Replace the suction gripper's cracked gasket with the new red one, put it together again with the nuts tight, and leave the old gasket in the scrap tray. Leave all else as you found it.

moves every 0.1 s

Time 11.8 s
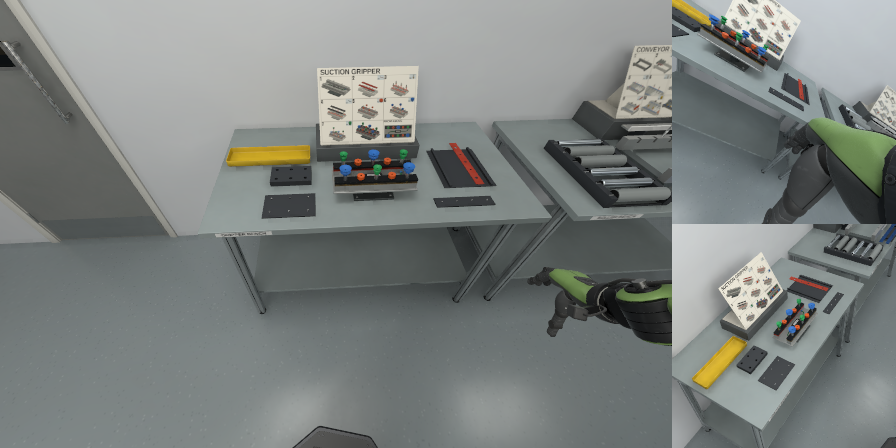C548 R614642317499600500517500598096t515488623i521606624m504606625r487607622e622533254

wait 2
Ri501500500r500489501
Ri502500500m501500500r500458494
Ri502500500m502500500r502437467
Rm502500500r503449447
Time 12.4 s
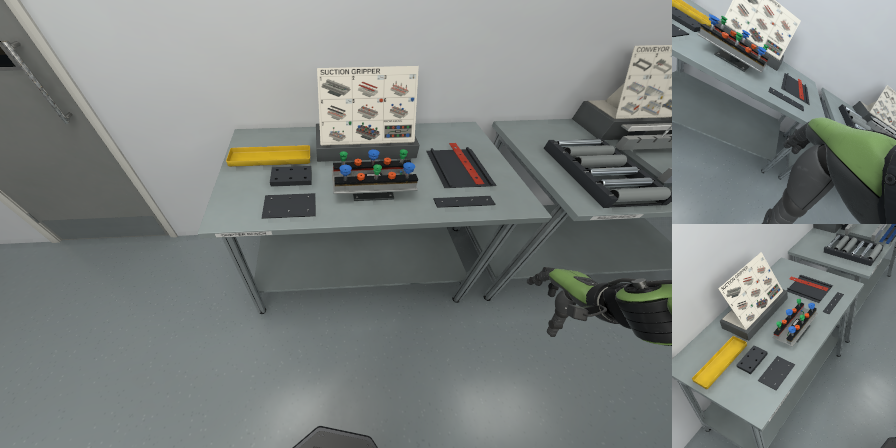C548 R614642317499600500517500598096t515488623i523605624m505606625r488563614e622533254

Rr502478457
Rr501496479
Rr500499493
Rt500501500i501498501m500499500r500500495
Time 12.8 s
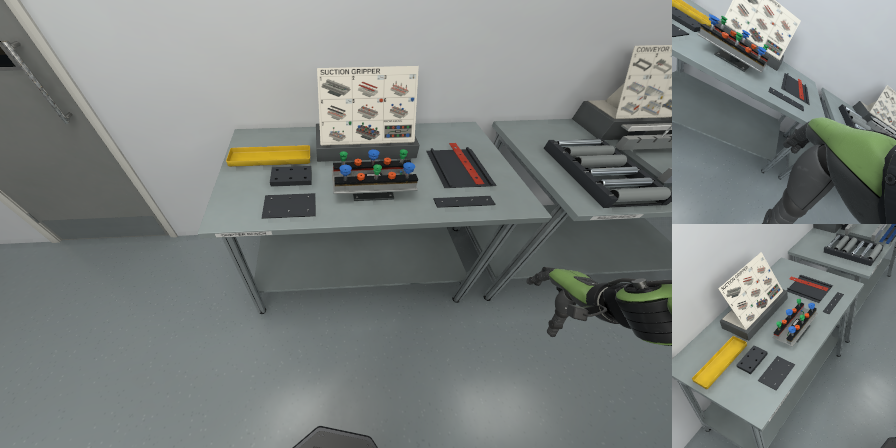C548 R614642317499600500517500598096t515488623i523606624m506606625r490539570e622533254

R502499495502501500500t500509501i500488501m500491500
R505499488506504499500t500511501i500486501m500488500
R506499481510506498500t500514501i500488500m500488500
R504499478512508497500t500512500i500490499m500488500
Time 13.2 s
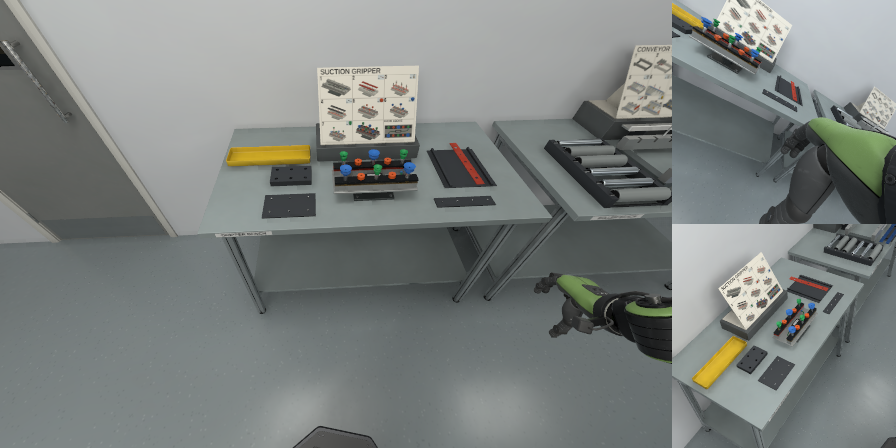C548 R616642313501600508522492597079t515499624i523591626m506595625r490540566e626539241

R501500481512509497500t500513500i500490500m500488500
R497500486512509497500t500506500i500495500m500490500
R495500493511510496500t500505500i500496500m500495500
R494500498510510495500t500505500i500497500
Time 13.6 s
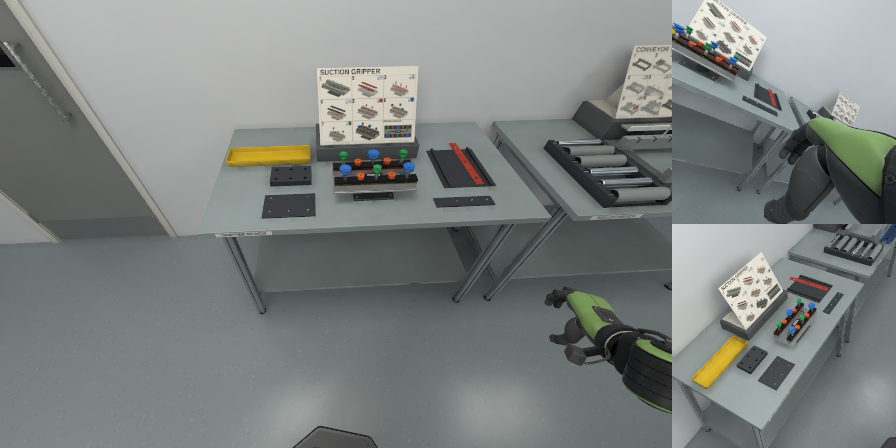C548 R616642308508597524534475591058t515510624i523583625m506583625r490540566e627563215

R493500502508511495500t501518498i500491499m500493498r500500497
R492500507506511496500t500505500i500497500m500496500r500500499
R491501515504511497500t500496500i500502500m500501500r500500501
R490501522502511499500r500500502
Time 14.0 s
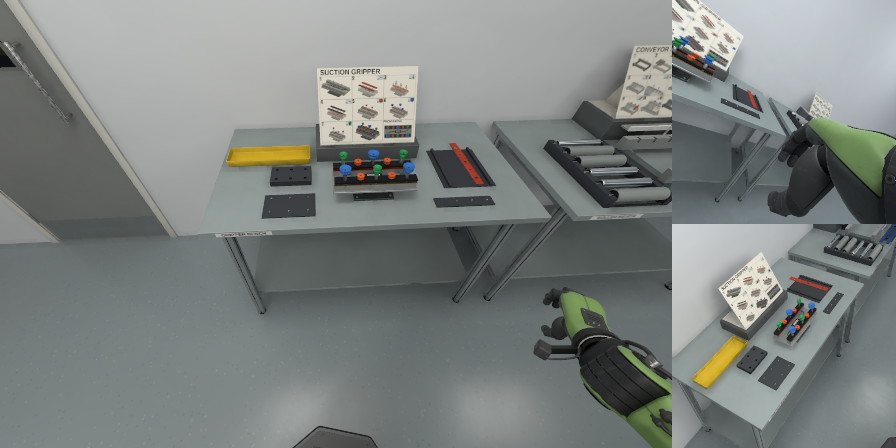C548 R613642311518594530546465582045t515518624i523578625m506579625r490540565e614595205

R488502531499512501500
R487501539496511503500
R487499548492509506500
R489495552490507508500
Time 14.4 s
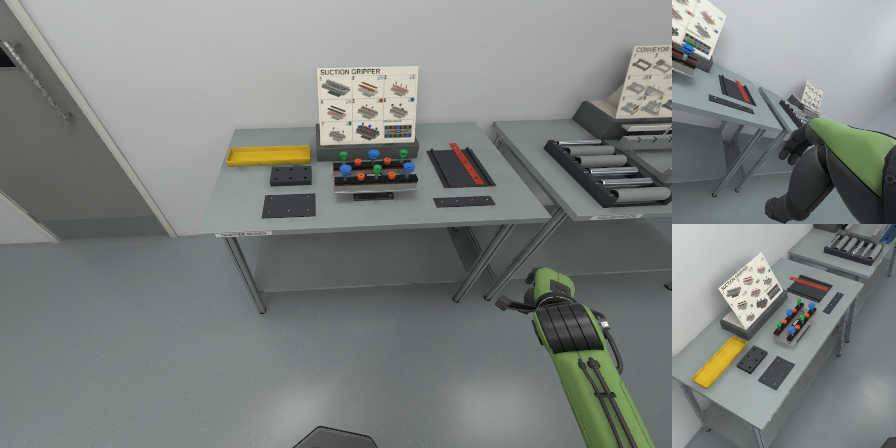C548 R608642325518596522559471575054t515512624i523581625m506582625r490540566e591624225

R492490553489506510500
R497486549488506510500
R499483541489505510500
R499482532491504508500
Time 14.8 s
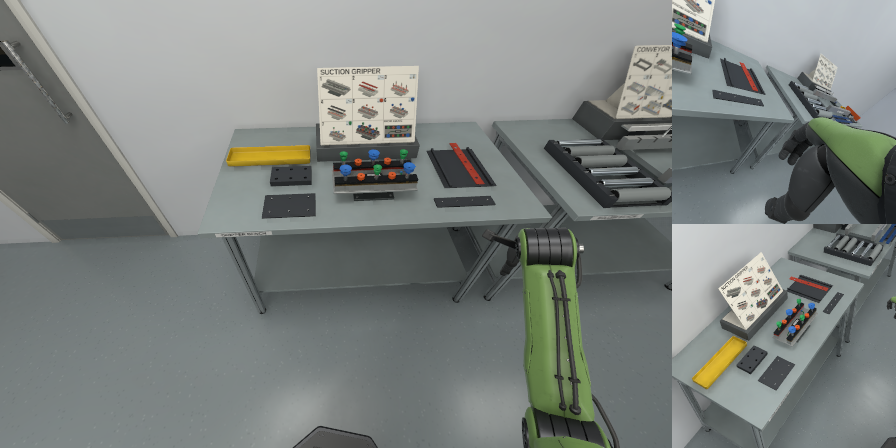C548 R606638345505600505568493573054t515512624i523581625m506582625r490540566e580624258

R499487519495502505500
R500493508498501502500
hold
hold
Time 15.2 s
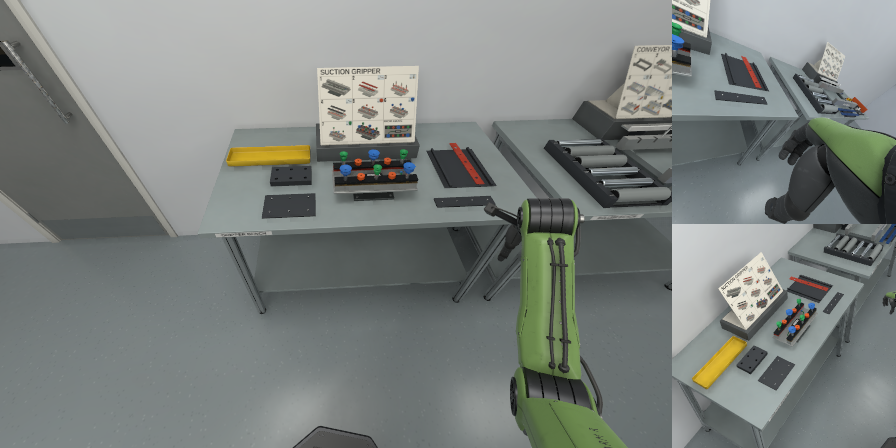C548 R605634350500600500570500572054t515512624i523581625m506582625r490540566e579620267

hold
B504500496
B515500487
B531499474
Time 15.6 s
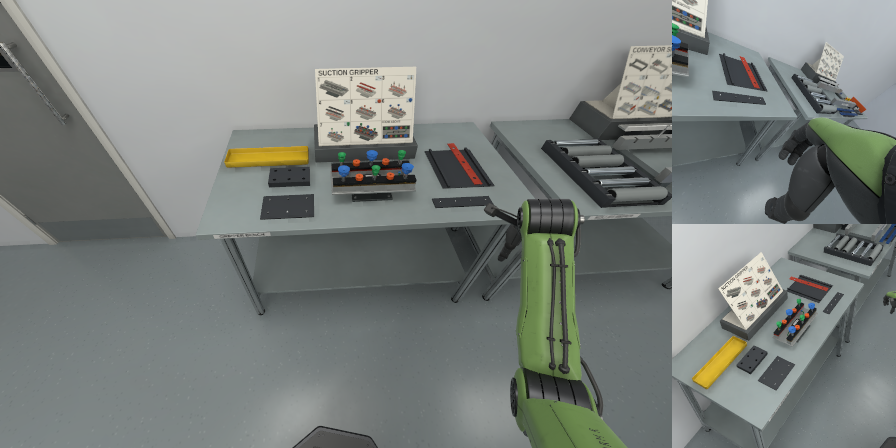C548 R606634350500600500570500572054t515512624i523581625m506582625r490540566e580620268

R501502503 B545499462
R502504504 B555498454
B560497449
R501500500 B561497447
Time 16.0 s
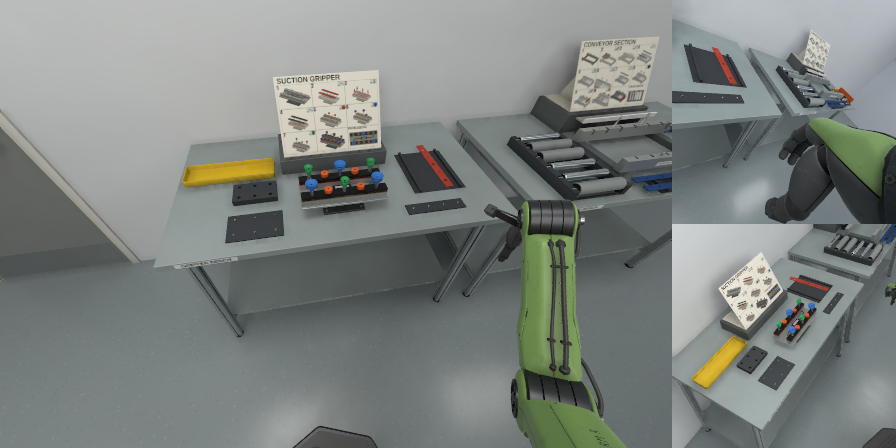C548 R606635349500600500570500572054t515512624i523581625m506582625r490540566e580620266

B557497453
B548498460
B537499470
B522499483
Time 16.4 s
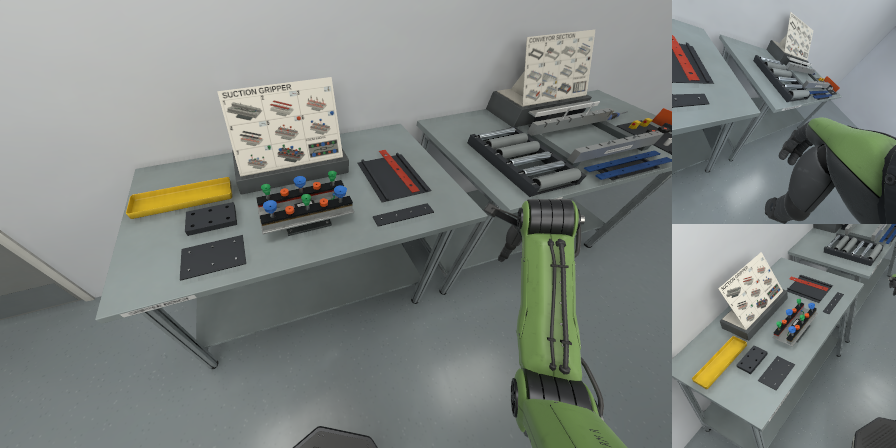C548 R605635349500600500570500572054t515512624i523581625m506582625r490540566e579620265

R498498497 B510500496
B509500511
B519500526
R499500503 B533501539
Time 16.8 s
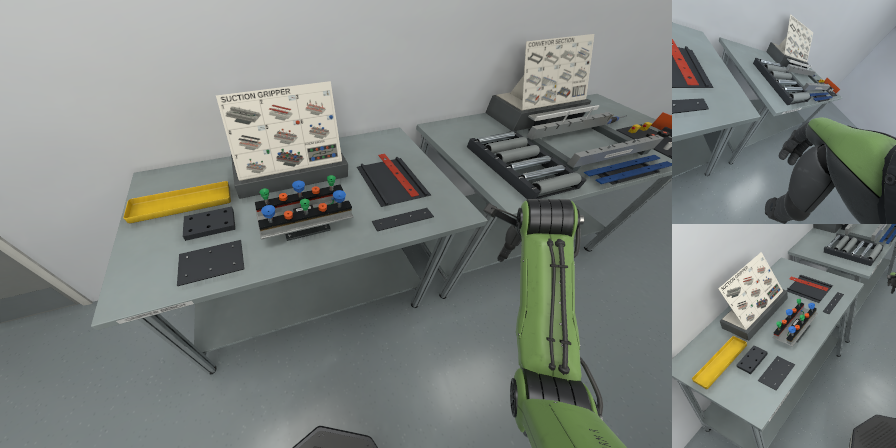C548 R605634351500600501570499572054t515512624i523581625m506582625r490540566e580620269

B544502552
R500504508 B554503563
B560504570
B565504576
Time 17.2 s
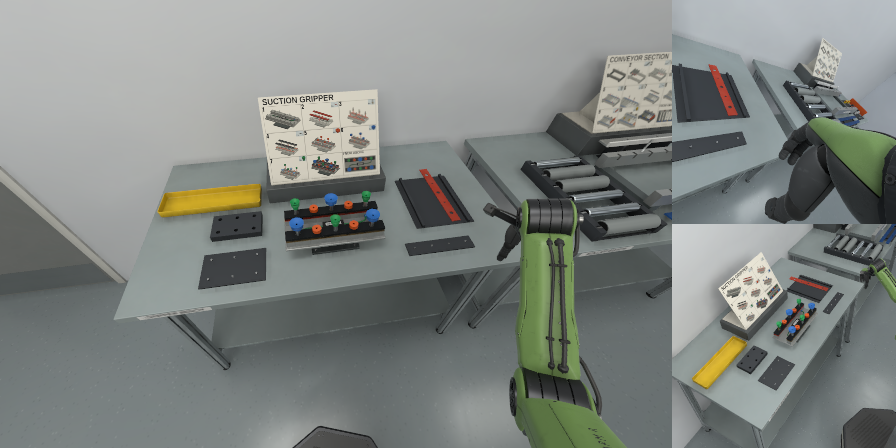C548 R605635350499600500569500572054t515512624i523581625m506582625r490540566e578620267

R498499500 B567505578
B568505579
B566505577
B562504571
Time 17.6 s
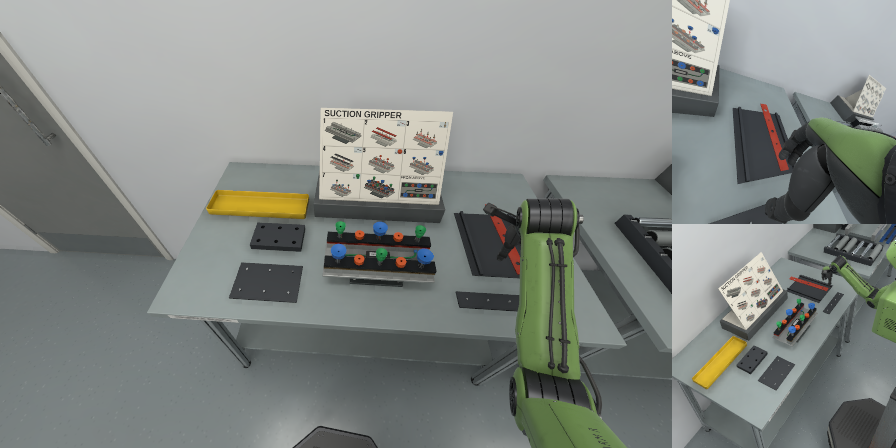C548 R605635350500600500569500572054t515512624i523581625m506582625r490540566e578620266

B555503563
B547503553
R499498497 B536502542
B525501528
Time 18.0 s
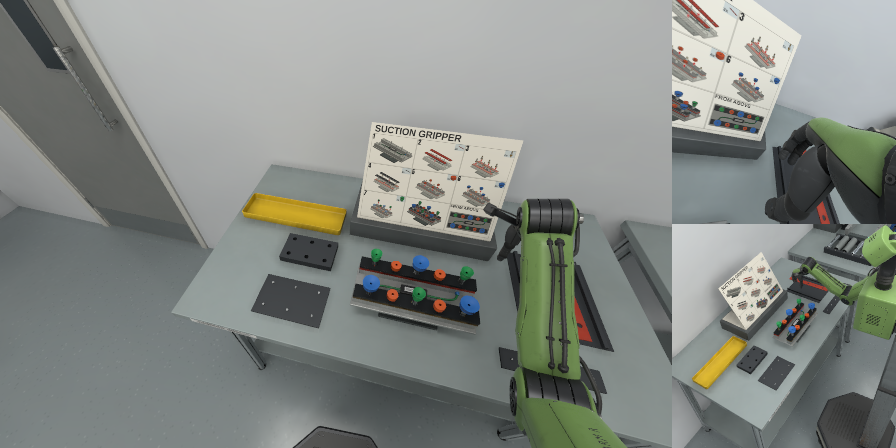C548 R605635350500600500569500572054t515512624i523581625m506582625r490540566e579620266

B512501513
R500498495 B500501508
B487500515
R499498497 B476500531
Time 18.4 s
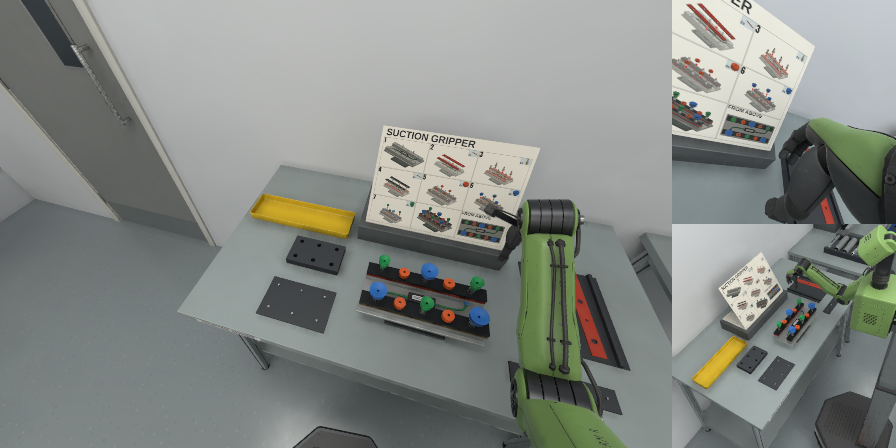C548 R605635349500600500570500572054t515512624i523581625m506582625r490540566e579620266

B465499548
R498498500 B456498560
R498499500 B449497570
B444496575
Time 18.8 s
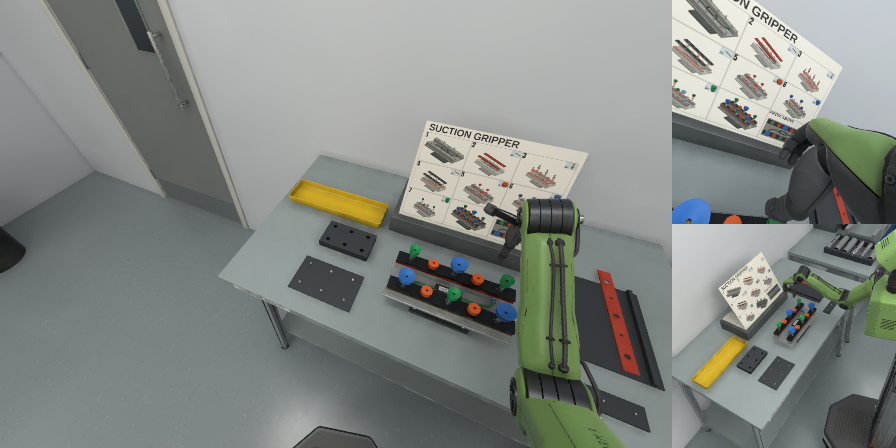C548 R605634350500600500569500572054t515512624i523581625m506582625r490540566e579620266

R500499499500499500500 B441496579
B441496578
R500500500500500500500 B444496575
B448496569
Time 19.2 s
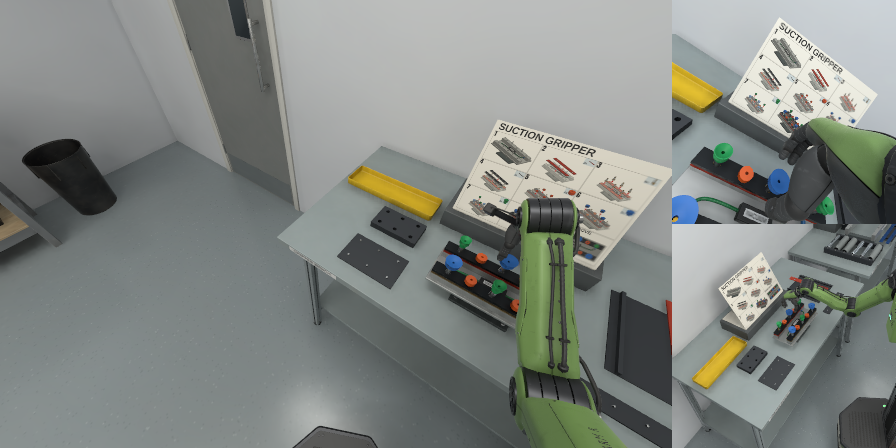C548 R605634350500600500569500572054t515512624i523581625m506582625r490540566e579620267

B455497560
R501501500 B464498546
B474499533
B485499518
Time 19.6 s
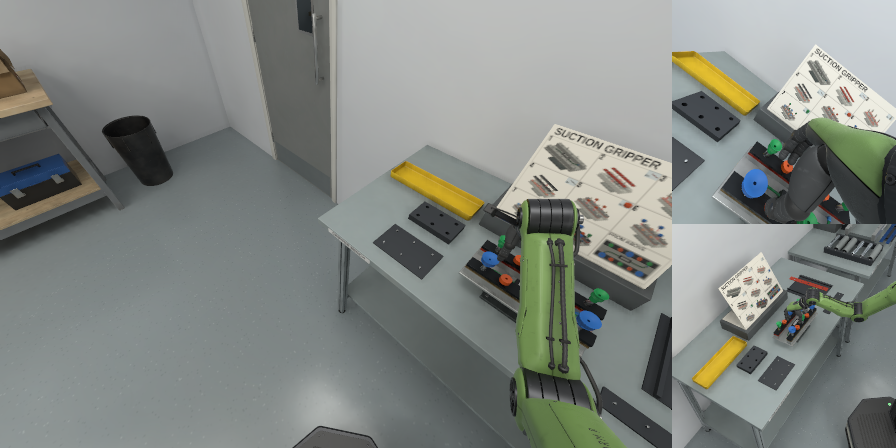C548 R605634350500600500569500572054t515512624i523581625m506582625r490540566e580620268

R501501502
R501501502
hold
hold
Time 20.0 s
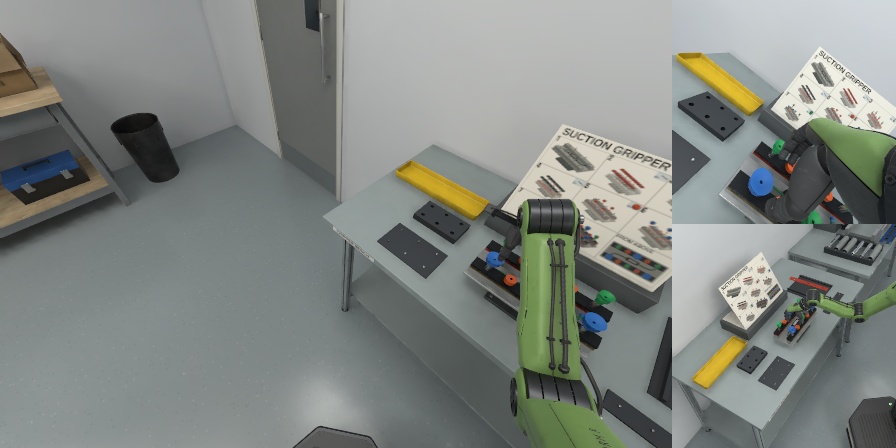C548 R605634349500600500569500572054t515512624i523581625m506582625r490540566e579620266

hold
hold
R500500500
hold
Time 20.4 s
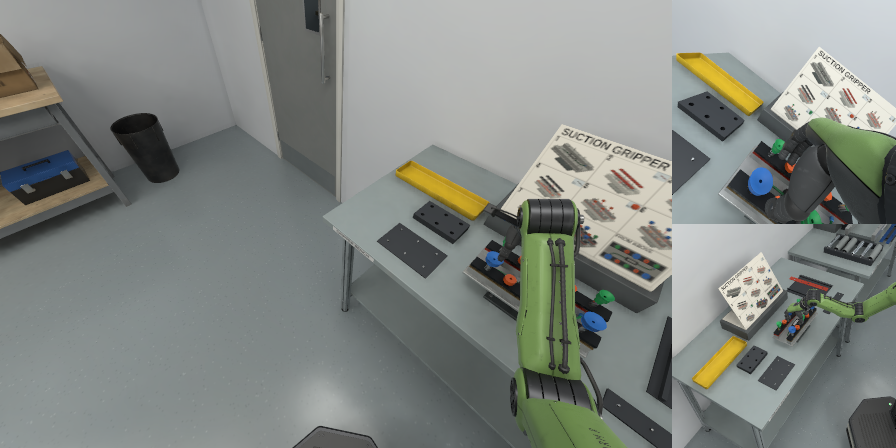C548 R605634350500600500569500572054t515512624i523581625m506582625r490540566e579620267

hold
hold
R500510504500499500500
R501521508500497500500
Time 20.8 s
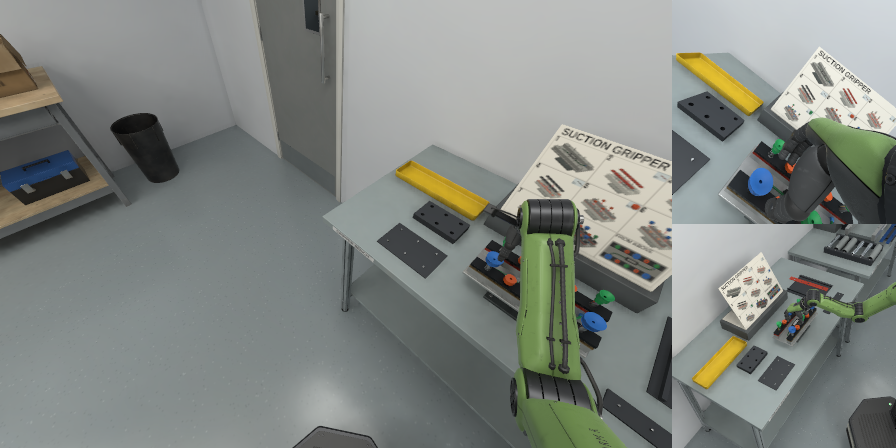C548 R605635350500600500569500572054t515512624i523581625m506582625r490540566e579620267

R501531510500496500500
R501533508500497500500
R500530504500498500500
R499522501501498500500
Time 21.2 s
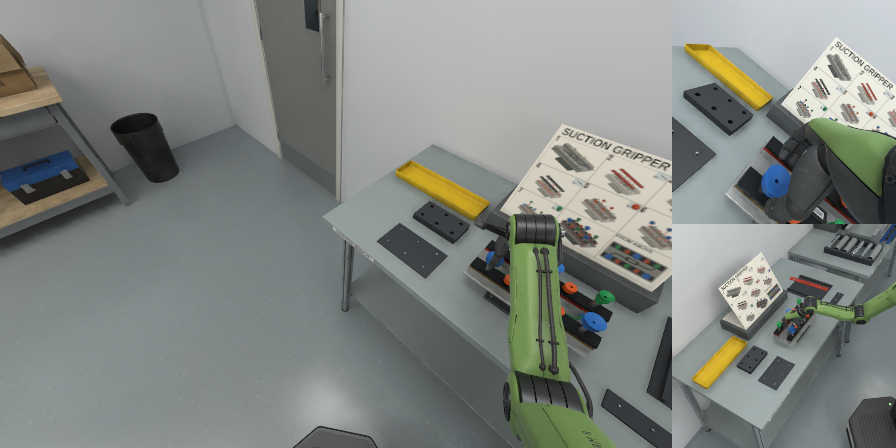C548 R606648353500600499566501575054t515512624i523581625m506582625r490540566e577622265

R499512500
hold
hold
R500500500
Rt500505500i500496500m500496500
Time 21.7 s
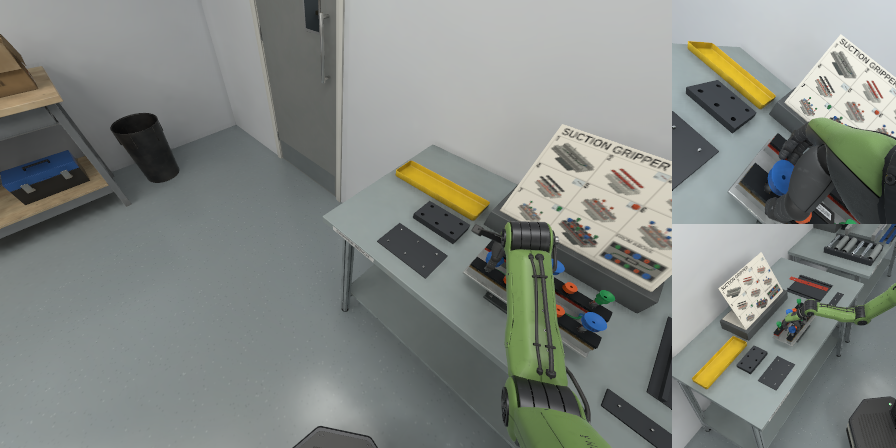C548 R606651353500600500565500576054t515512624i523581625m506582625r490540566e576623264

Rt500506500i500495500
Ri500495500m500495500
Rt500504500i500495500m500495500
Rt500504500i500496500
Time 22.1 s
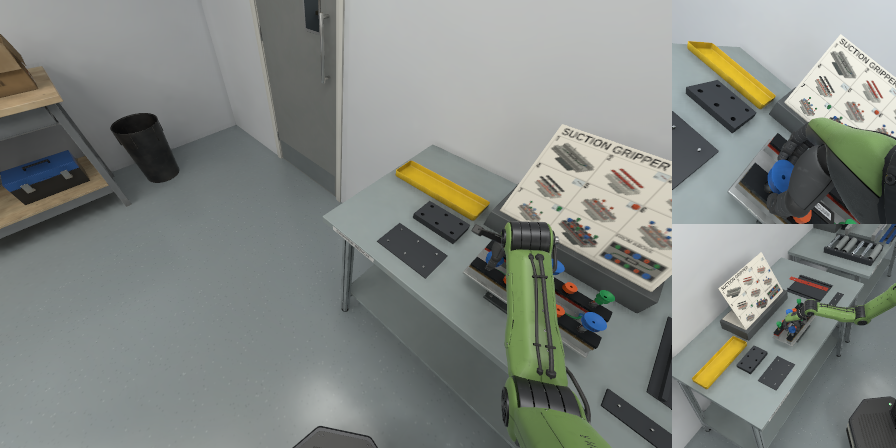C548 R606651353500600500565500576041t515519624i523574625m506575625r490540566e576623264

Ri500496500m500496500
Rt500503500i500496500m500496500
Rt500504500i500496500m500496500
Rt500499500i500496500m500496500
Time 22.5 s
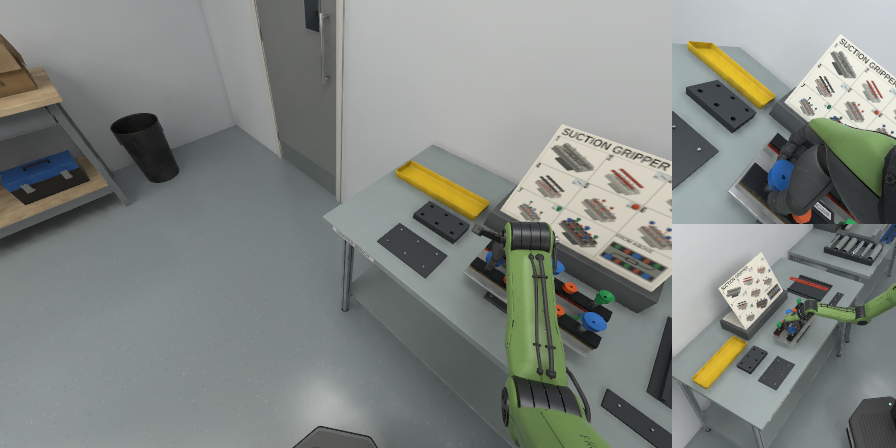C548 R606651353500600500565500576035t515520624i524570625m506570625r490540566e576623264

Ri500501500m500496500
Rt500507499i500497500m500498500r500500499
Rt501522495i499491498m500492497r500500497
Rt503532491i498485496m500487495
Rt502525493i499489497m500489496r500500497
Rt502525492i499487496m500487495r500500497
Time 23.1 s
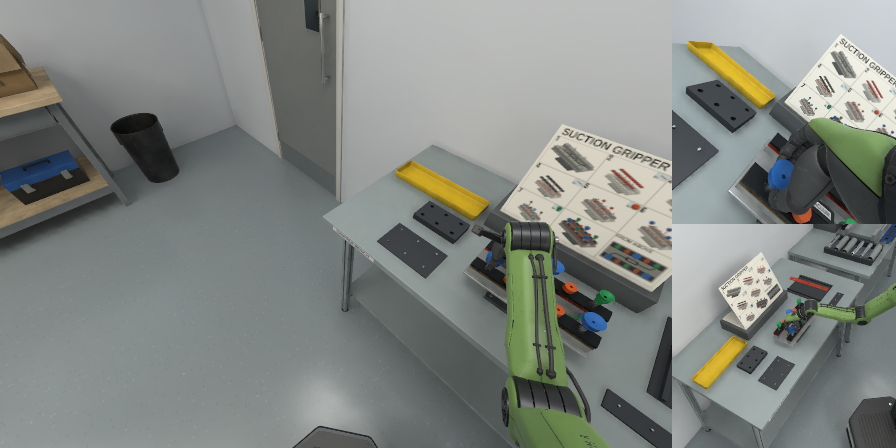C548 R606651353500600500565500576031t515523624i524569625m506569625r490540563e576623264

Rt502526492
Rt502527492i498486496r500500497
Rm499486495r500501497
Rt503528491
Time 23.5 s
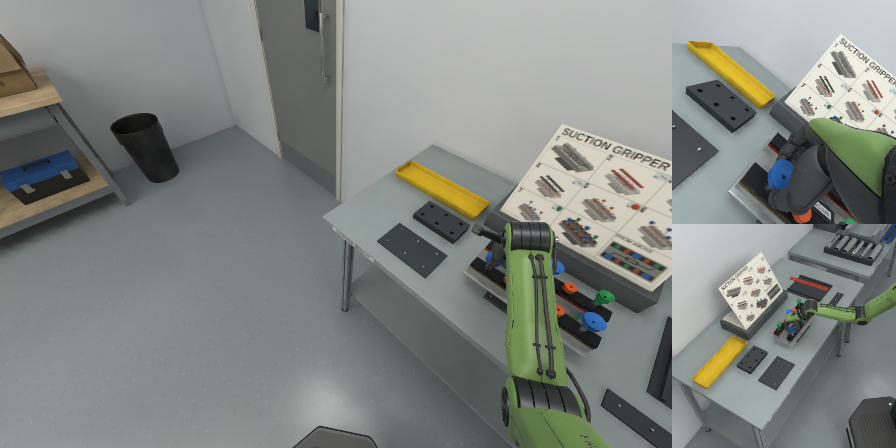C548 R606651353500600500565500576031t515523624i524568625m506569625r490541559e576623264

R500499500t503529491i498486496r500501497
R500494500t503530490m500486495
R500489500t503531490i498485496r500501498
R500482501500501500500t503532489i498484495m500484494
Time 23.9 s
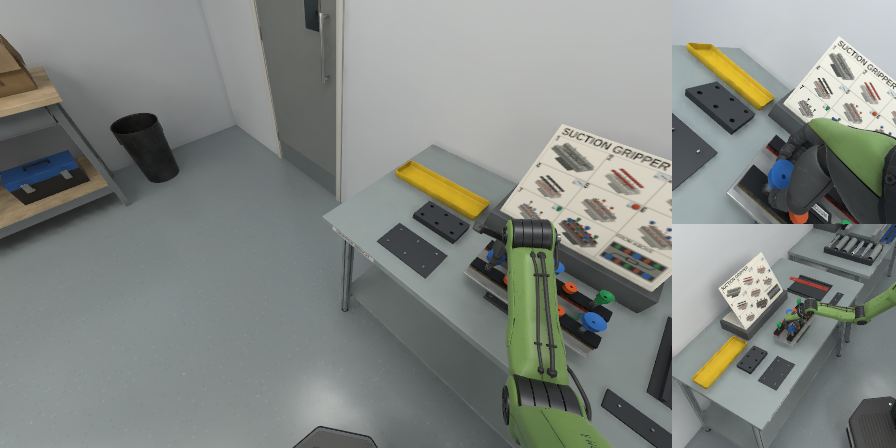C548 R606649353500600500565500576030t515523624i524568625m506569625r490542556e576622265

R498482501t504534487i498483494m500483493r500501499
R494485507500498500500
R489492512500494500500i497483495
R484505519500491500500m499483493
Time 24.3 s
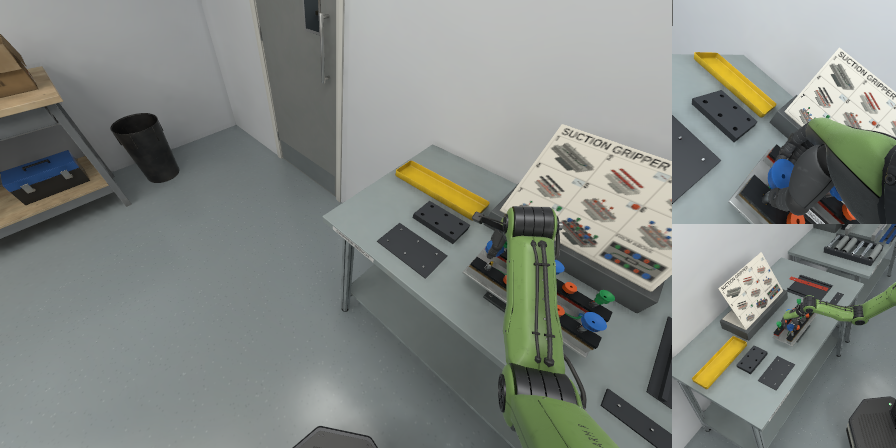C548 R603644357500600500561500579030t516524624i524568625m507569625r490543556e576621268

R480519524500489500500
R476531529500487500500
R475537532500487500500
R475540532500487500500
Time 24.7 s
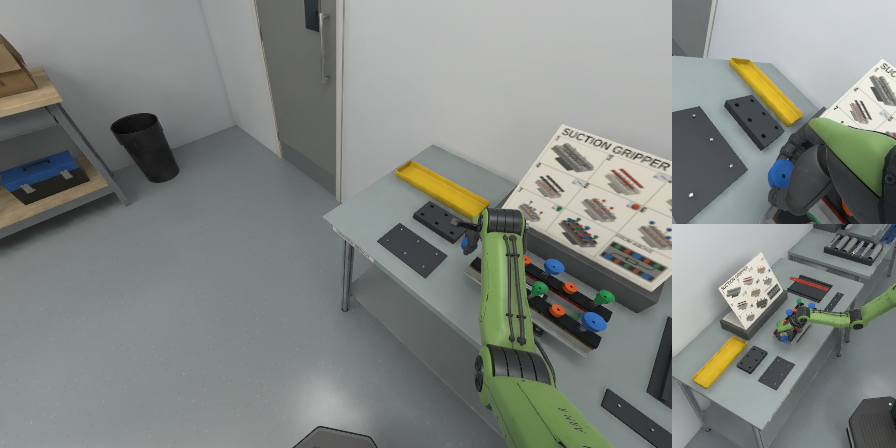C548 R593657369500600499546501589030t516524624i524569625m506569625r490543556e568619275

R476540532501488500500
R477537529501490500500
R480532525501492500500
R486526517501494500500
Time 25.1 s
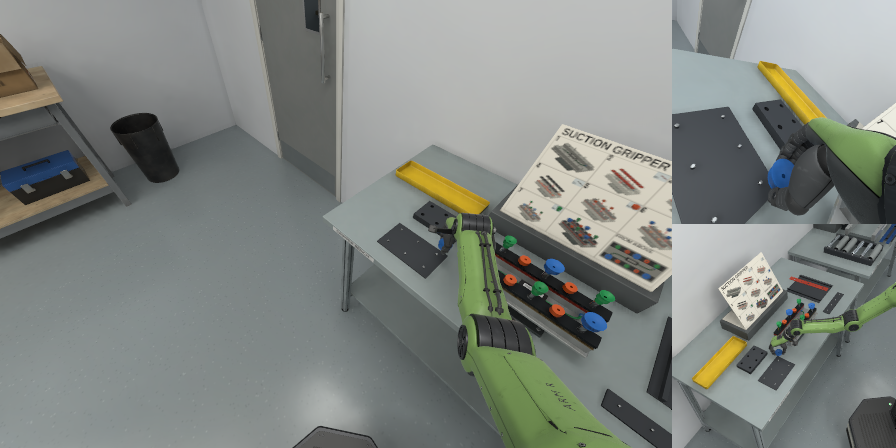C548 R585671380500600500534501594030t516524624i524569625m506569625r490543556e563613285

R492520510501496500500
R496511504
hold
R500500500500500500500
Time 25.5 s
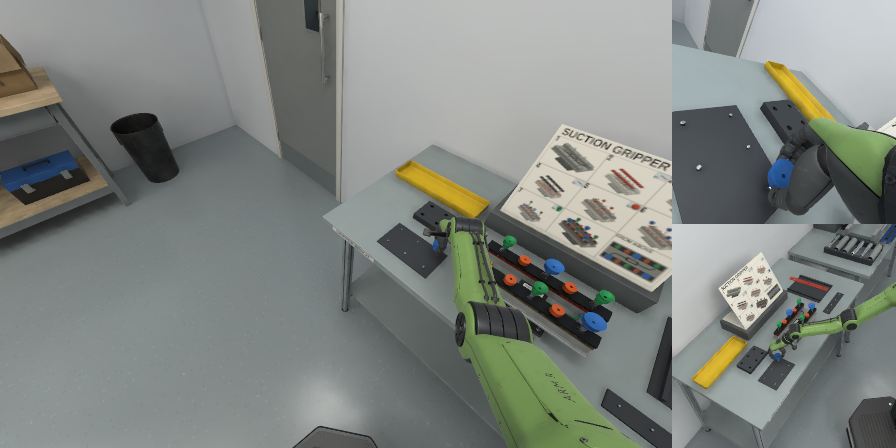C548 R583675382500600500532500595030t516524624i524569625m506569625r490543556e562610289

hold
hold
hold
R500504498
R500507497t502533488i498481494
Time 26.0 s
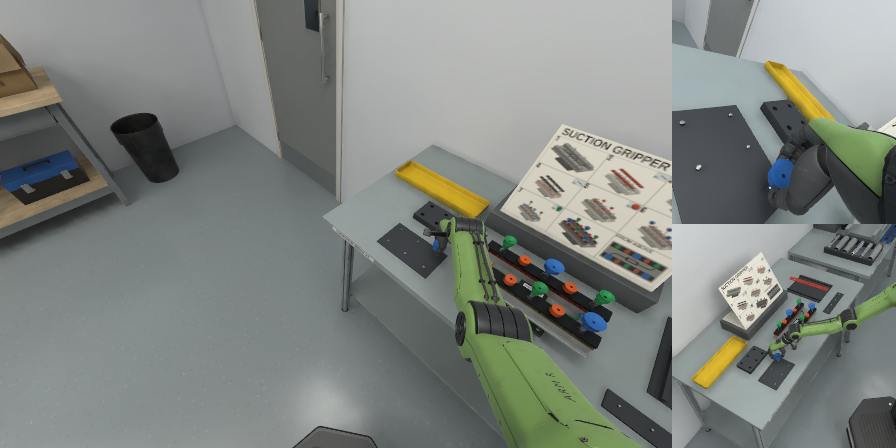C548 R583675382500600500532500595030t516524624i524569625m506569625r490543556e562610289

R500509497
R500508499
R500507500
R500506501
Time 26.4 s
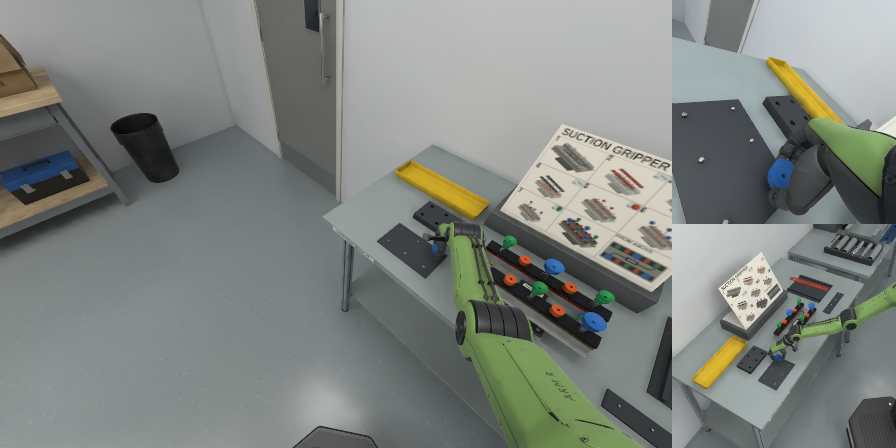C548 R583679381500600500532500595030t516524624i525568625m506569625r490543556e562609289

R500504500
hold
hold
Rt501518496i498491498m500491497
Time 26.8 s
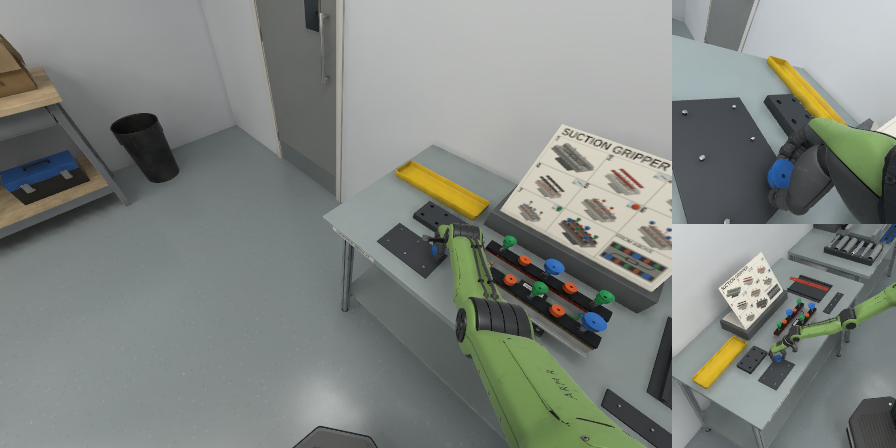C548 R583680381500600500532500595030t516524624i525568625m506569625r490543556e562608290

Rt500501500i500499500m500499500
Rt500499500i500502500m500501500
Rt500498500i500503500m500503500
Rt500498500i500504500m500504500
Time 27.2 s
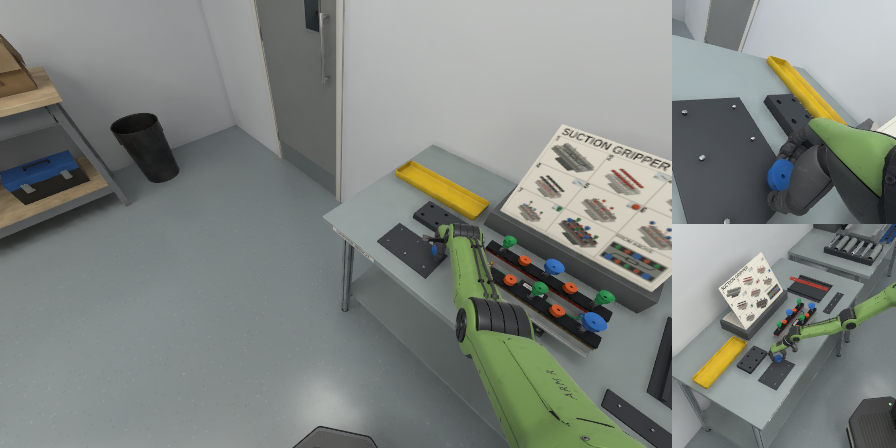C548 R583680381500600500532500595036t516521625i525571625m507572625r490543556e562608290

Rt500493500i500507500m500507500r500499503
Rt500495500i499505500r500499505
Rm500503500r500499505
Rt499500500i499501500r500499506
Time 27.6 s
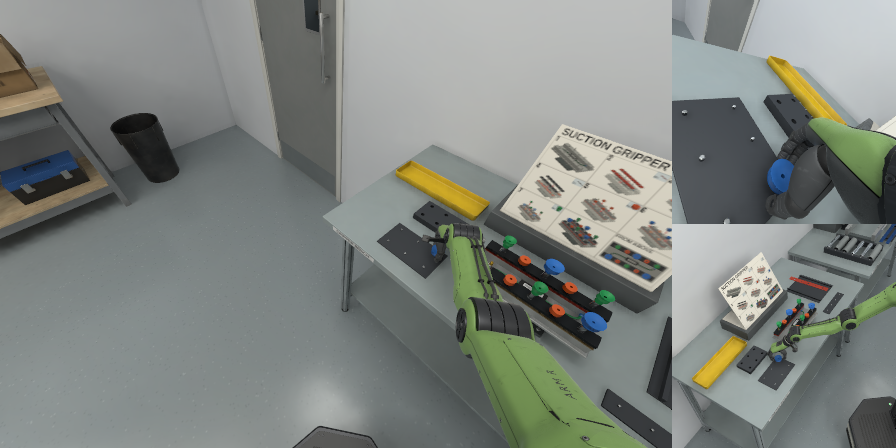C548 R584680381500600500532500595046t516516625i524577625m507578625r490541561e562608290

Rr500499505
R500494500r500499504
R500483500
R503473496500502500500r500500501
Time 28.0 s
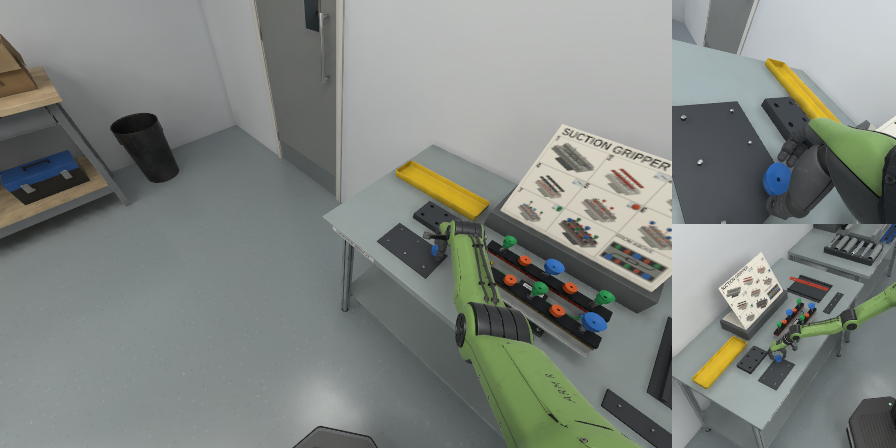C548 R584676381500600500532500595046t515516625i524577625m507578625r490540565e562610288

R508467488500504500500
R515465478500507500500
R521464470500509500500
R526468465500512500500
